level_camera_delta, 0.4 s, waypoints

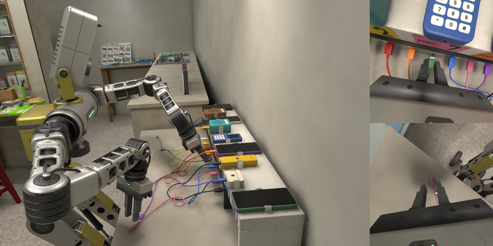R -196 559 666, -16 97 -20, -78 0 62, 25. L 53 548 978, 49 87 2, 4 0 -100, 15. Base. Camera 610, -2 37 93, 100 6 0

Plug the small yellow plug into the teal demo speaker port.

L504500500500500500485 B500500500
